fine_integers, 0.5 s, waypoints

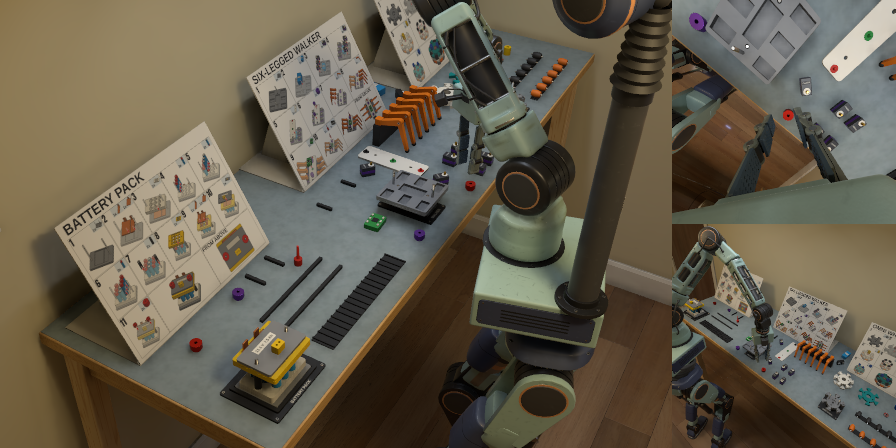R 182 -388 92, 0 1 -100, 67 -74 -1, 36. Base. Camera 46 1272 1173, 21 -76 -61, -96 -27 1
18156,-38796,9188,-29207,-11269,-100,3568,0,0,0

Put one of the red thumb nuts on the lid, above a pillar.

17095,-40333,6389,-29398,-11098,20,3568,-24,-13,0
